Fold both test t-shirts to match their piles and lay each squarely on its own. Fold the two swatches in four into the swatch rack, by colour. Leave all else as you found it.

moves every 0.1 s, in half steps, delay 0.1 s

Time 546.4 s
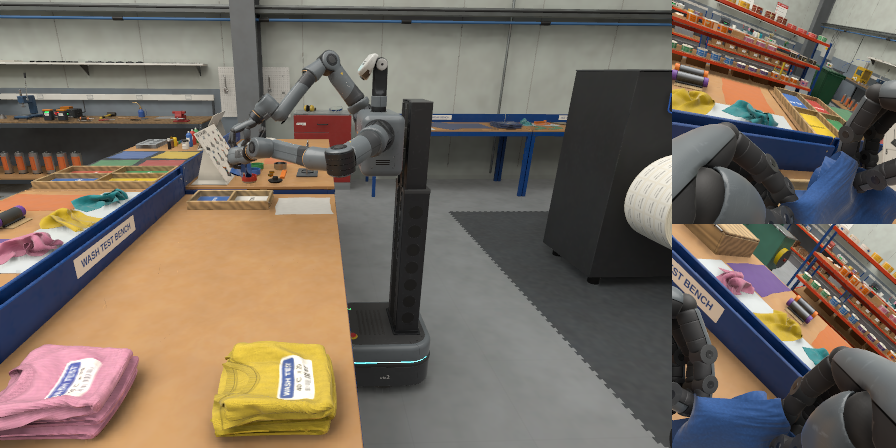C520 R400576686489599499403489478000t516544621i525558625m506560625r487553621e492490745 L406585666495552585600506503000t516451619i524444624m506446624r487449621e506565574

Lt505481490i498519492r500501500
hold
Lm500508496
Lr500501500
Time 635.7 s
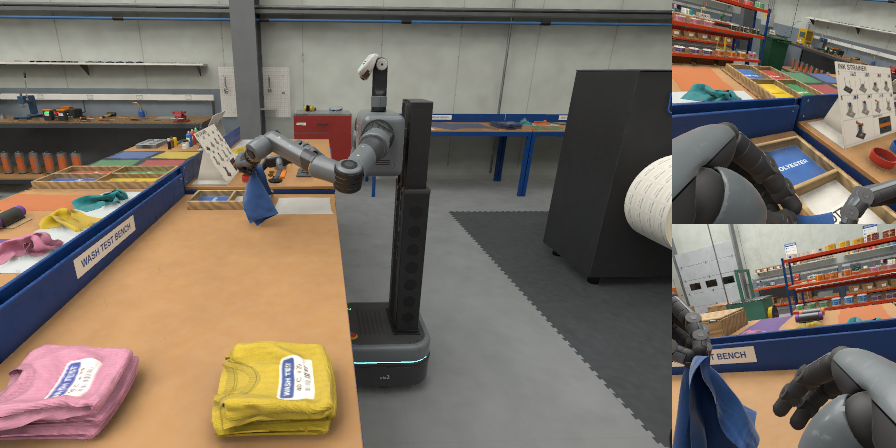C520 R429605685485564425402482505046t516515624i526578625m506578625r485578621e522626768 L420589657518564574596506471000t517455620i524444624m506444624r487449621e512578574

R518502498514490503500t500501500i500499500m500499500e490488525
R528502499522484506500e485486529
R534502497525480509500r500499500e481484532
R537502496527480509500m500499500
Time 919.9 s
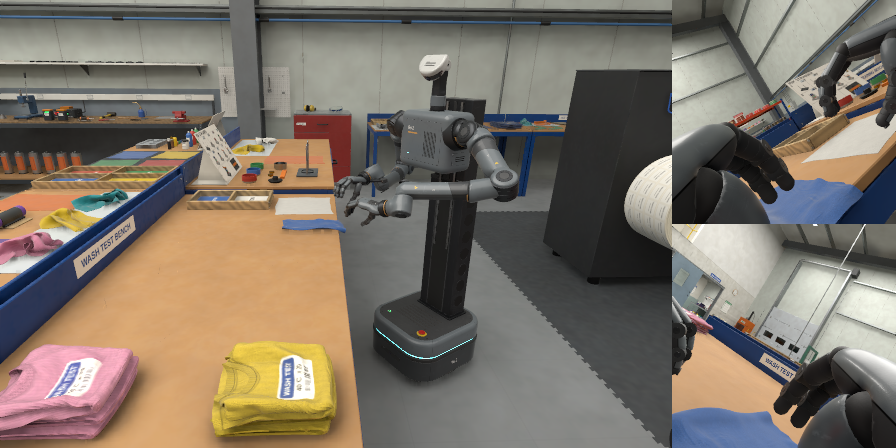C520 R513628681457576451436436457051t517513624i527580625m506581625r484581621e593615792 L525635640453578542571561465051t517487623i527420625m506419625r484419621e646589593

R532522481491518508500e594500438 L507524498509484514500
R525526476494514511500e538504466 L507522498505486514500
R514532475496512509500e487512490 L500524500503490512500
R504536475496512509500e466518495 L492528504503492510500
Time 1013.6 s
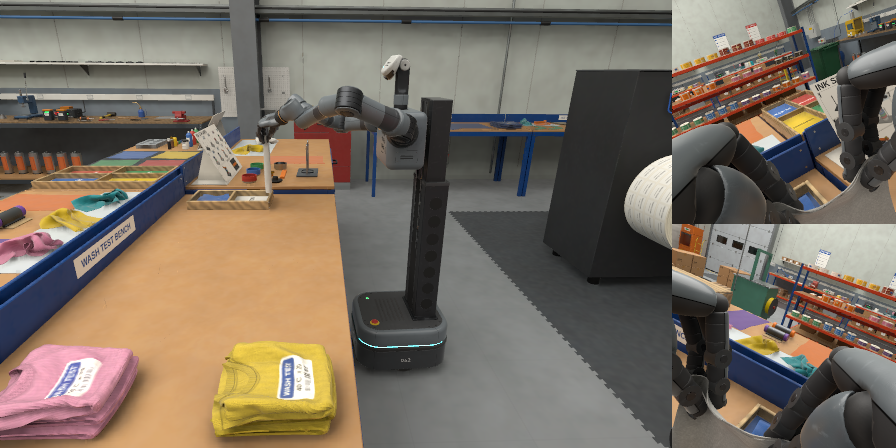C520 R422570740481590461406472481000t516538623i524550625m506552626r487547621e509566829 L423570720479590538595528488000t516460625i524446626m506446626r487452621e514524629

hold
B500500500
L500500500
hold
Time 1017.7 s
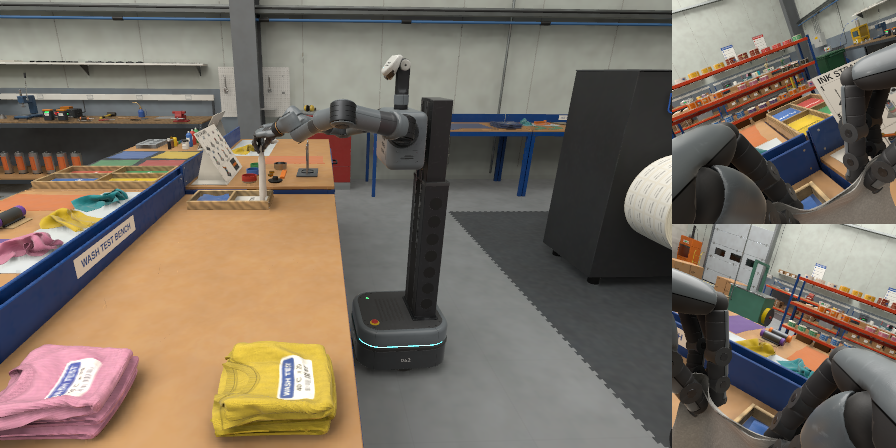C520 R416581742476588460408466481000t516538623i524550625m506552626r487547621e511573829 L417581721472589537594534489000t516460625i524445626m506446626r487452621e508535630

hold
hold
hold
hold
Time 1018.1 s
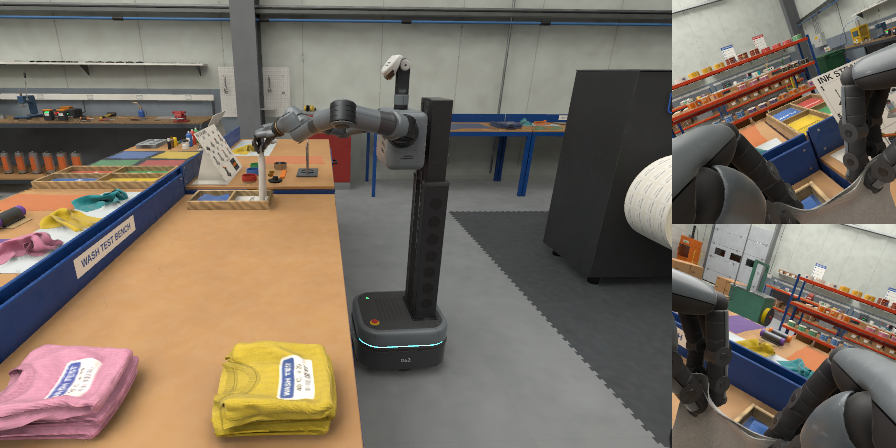C520 R416581742476588460408466481000t516538623i524550625m506552626r487547621e511573829 L417581721472589537594534489000t516460625i524445626m506446626r487452621e508535630

hold
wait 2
R498504502 L500504500500500502500
R496508501502500502500 L496508499
R492514501 L492514499500500502500e498504502
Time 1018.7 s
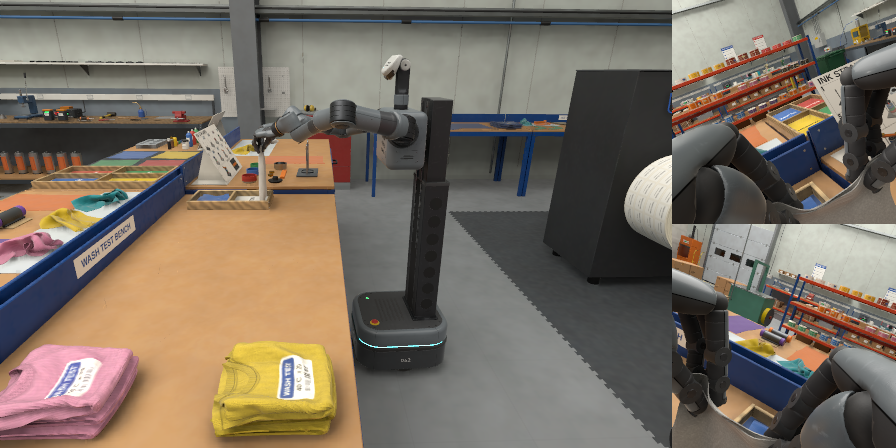C520 R415581742475588460408466481000t516538623i524550625m506552626r487547621e511573829 L417582721472588537593534489000t516460625i524445626m506446626r487452621e508535630

R490516501499500504500 L490516499499500504500
R490518499499500504500 L488518496499500504500
R488520498499500504500 L486518496501500504500
R486518498499500504500 L484516496501500504500
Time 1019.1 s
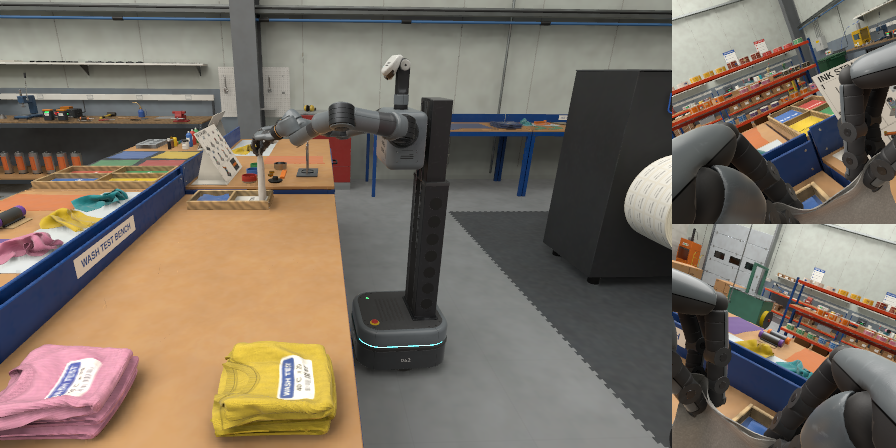C520 R413585742473588461409464481000t516538623i524550625m506552626r487547621e511575828 L415585721470588537593536489000t516460625i524445626m506446626r487452621e507537631

R484518500 L484518498499500504500
R482518499499500504500 L482518497499500504500
R482516497 L482518497499500504500
R482516497499502504500 L480516497
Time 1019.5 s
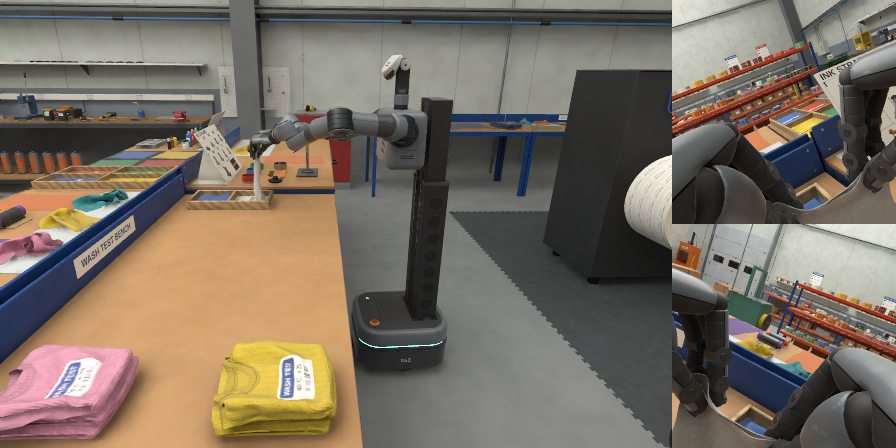C520 R410589742471587460410461480000t516538623i524550625m506552626r487547621e510578826 L411589721468587537592539489000t516460625i524445626m506446626r487452621e506542632

R480516497 L480516495499500504500
R480520497501500504500 L480516497
R478518499 L478516497501500504500
R478518499499500504500 L478518497501500504500
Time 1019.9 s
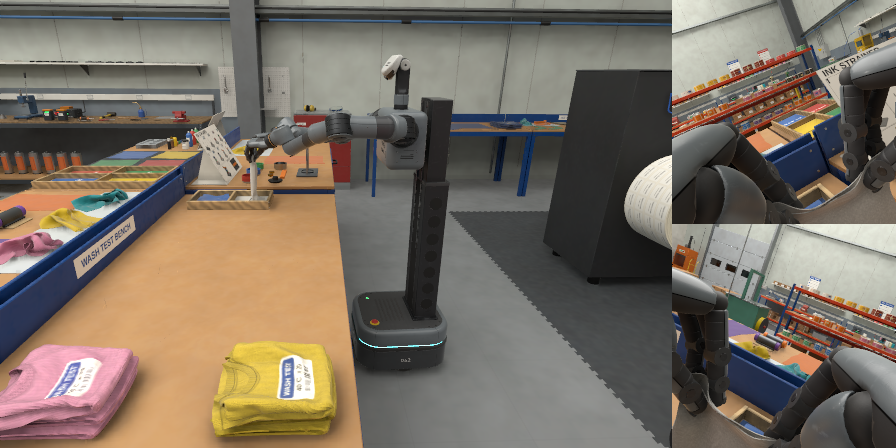C520 R405593741469586460411459481000t516538623i524550625m506552626r487547621e509581823 L407593720466586537591541489000t516460625i524445626m506446626r487452621e504546634

R478518499499500506500 L478520497499500504500
R480522499 L476522497499500506500
R478522499499500504500 L476522497
R478522497499500506500 L476524497501500504500
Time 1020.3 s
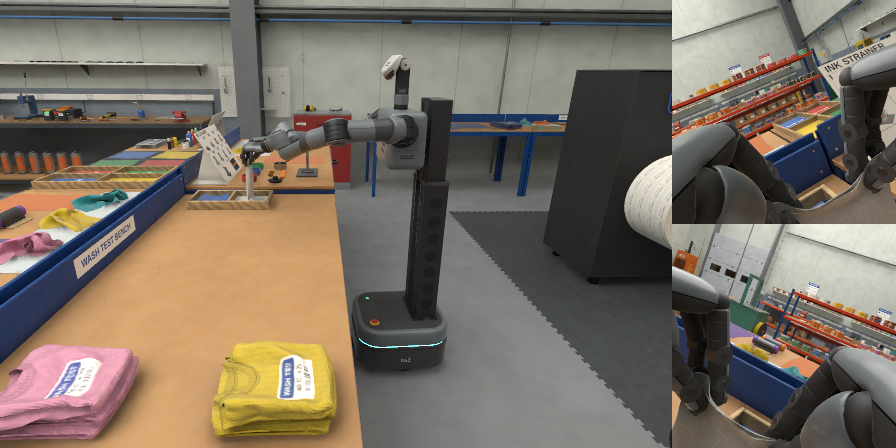C520 R400597741466585460412456481000t516538623i524550625m506552626r487547621e508583820 L402597720463585537589544489000t516460625i524445626m506446626r487452621e503552636

R478522497 L478520497501500506500
R478522497499502504500 L480522497499500506500
R480520497499502506500 L480522495499500504500
R482522497499500506500 L484522498501500504500
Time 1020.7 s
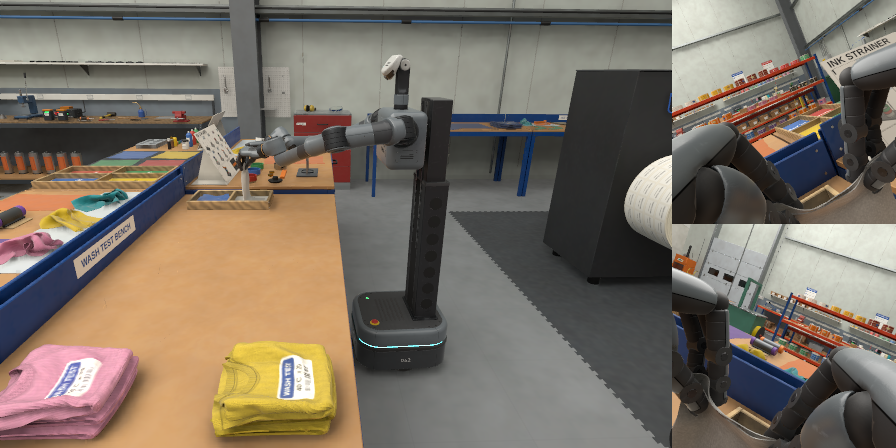C520 R395602740464584460413454481000t516538623i524550625m506552626r487547621e506586816 L397602719460584537588547489000t516460625i524445626m506446626r487452621e502559639

R484524500499500504500 L486524498499500506500e501528510
R486524500499500504500 L488524498499500506500
R488524500499500506500 L488522498
R488524500501500506500 L490522497501500504500
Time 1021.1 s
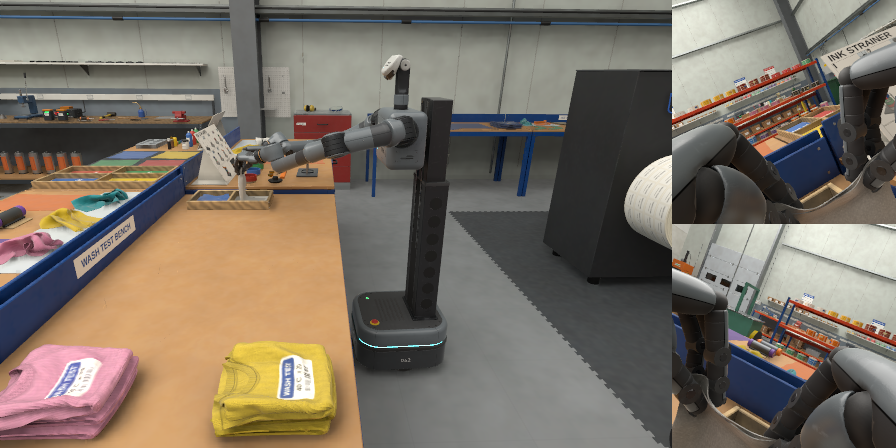C520 R392607740461583460415451481000t516538623i524550625m506552626r487547621e506589813 L393607719457583537586550488000t516460625i524445626m506446626r487452621e501565641

R490524499 L490520497501500506500
R492524499499500504500 L490524497499500506500
R492524501499500506500 L492526497
R494520503 L494522497499500504500
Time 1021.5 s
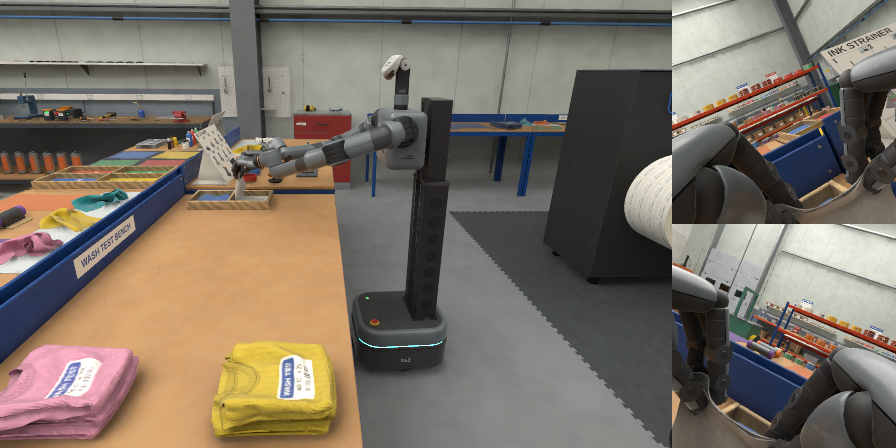C520 R389612739458581460417448481000t516538623i524550625m506552626r487547621e506592810 L391612718455581537584553488000t516460625i524445626m506446626r487452621e502573644

R497514504 L496514497
R500506502 L498508498
hold
hold
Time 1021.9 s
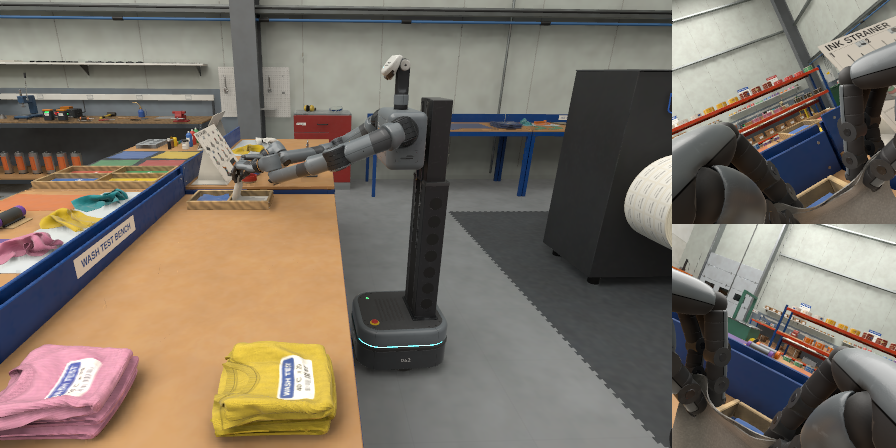C520 R388616739457581459418446481000t516538623i524550625m506552626r487547621e506594808 L390616719453581536583554488000t516460625i524445626m506446626r487452621e503577646

hold
R504504501 L505502497
R508508499 L509506495
R514512498500500498500 L511512493500498498500
R520516499501500496500 L515516494501498496500
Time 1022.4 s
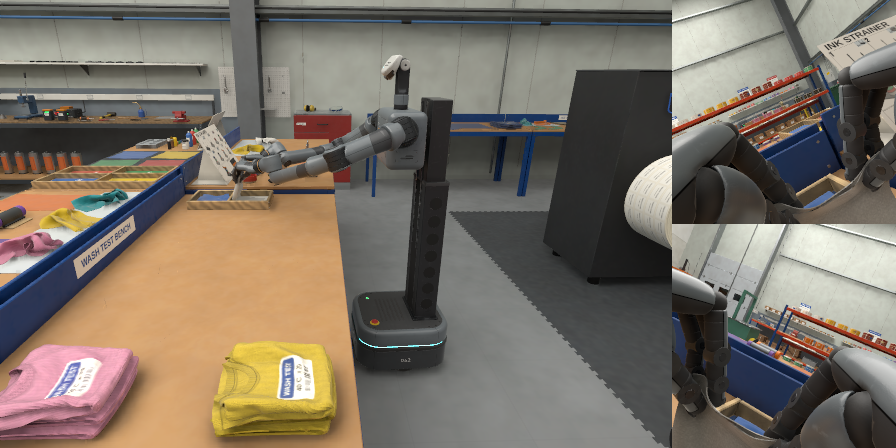C520 R389616739457580459418446481000t516538623i524550625m506552626r487547621e507595808 L391617718453581536583554488000t516460625i524445626m506446626r487452621e503578645

R520518499501502496500e511506510 L517518494501500496500
R518518499501502496500e509506507 L515516494501500496500
R516520498501500496500 L515516494501500496500
R517518496501500496500 L515518494501500496500
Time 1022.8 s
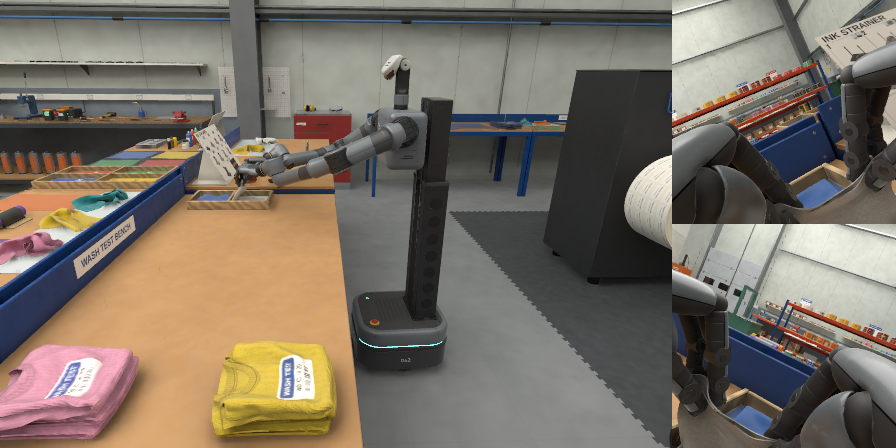C520 R393620738459582460416449482000t516538623i524550625m506552626r487547621e509597809 L394621718455582537585552489000t516460625i524445626m506446626r487452621e505579643

R517518496501500496500 L515516494501500496500
R518516499501500496500 L515514494501500496500
R518516499 L515514496e501494490
R516514500501500496500 L513516496499500496500e501494492
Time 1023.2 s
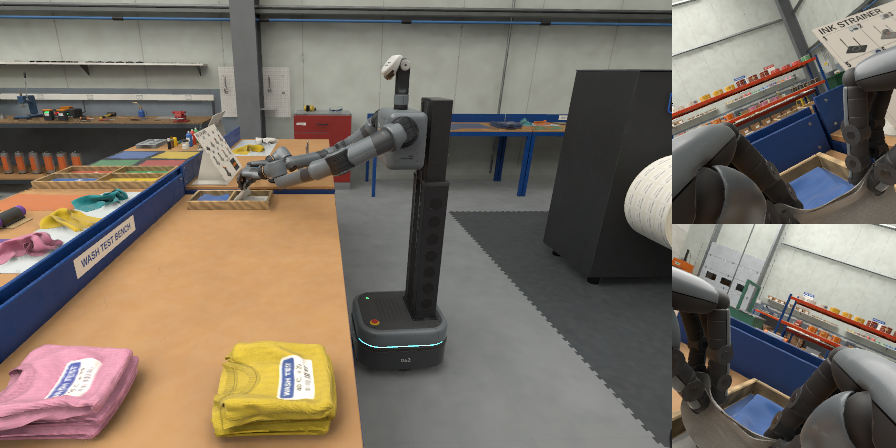C520 R397624737461583460415451481000t516538623i524550625m506552626r487547621e511599810 L397624717458583537586549489000t516460625i524445626m506446626r487452621e506580641

R516516498 L513514496e503500492
R516514498501500496500 L513514496501500496500
R516514498501500496500 L513514494501500496500
R514514500501500496500 L511516495
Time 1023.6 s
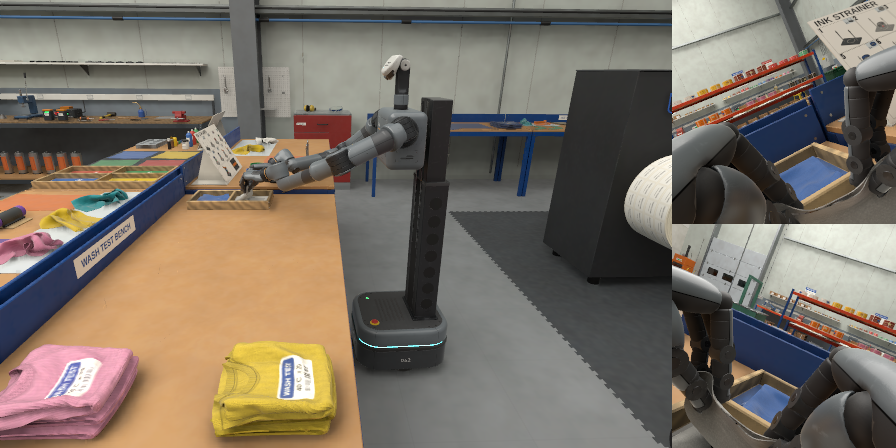C520 R400628737463584460414453481000t516538623i524550625m506552626r487547621e513601810 L400628716460584537588547489000t516460625i524445626m506446626r487452621e506580639

R510516499 L509516495500500498500
R506514501500500498500 L506514497501500496500
R506514501500500498500 L505514497
R506514499 L503512496
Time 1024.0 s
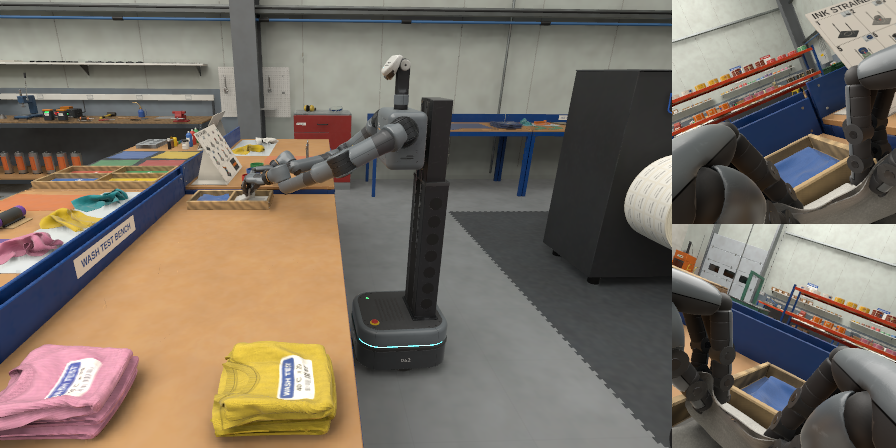C520 R402631736465585460413455482000t516538623i524550625m506552626r487547621e515603810 L402631716462585537589545489000t516460625i524445626m506446626r487452621e507582639

R504512499500500498500 L503510496500500498500
R502508500 L503506496
hold
L500502498
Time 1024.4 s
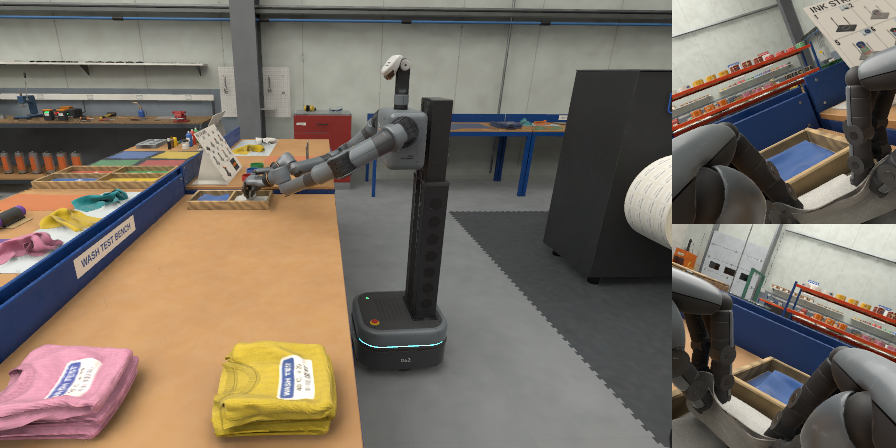C520 R403633736466585460412456482000t516538623i524550625m506552626r487547621e515603810 L403633715463585538589544489000t516460625i524445626m506446626r487452621e508583639

hold
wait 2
Rr500501500 Li498524489
Rt503521491i499489495m500495496r499507501 Lt504476489i499514494m500506495r499493501
Rt501498498i501509500m500512500r499517502 Lt502502497i501494499m500489499r499484501
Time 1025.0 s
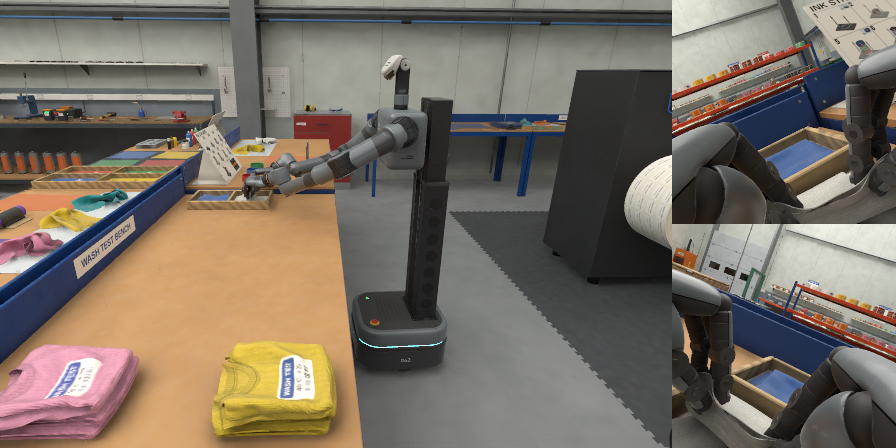C520 R403633736466585460412456482000t516538623i524550625m506552626r487547621e515604810 L403634715463585538589544489000t516460625i524445626m506446626r487452621e508583639

Rt501482501i502521501m500521499r498525501 Lt501519500i502481499m500481499r498475500
Rt501477501i502524499m500518499r498518499 Lt501525500i502481500m500484499r498482500
R502498498t500481501m500513499 Li502484499m500487499r499492499
Rt500492500i501507499m500507499r499506499 Lt500509499i501494499m500494499r499494499
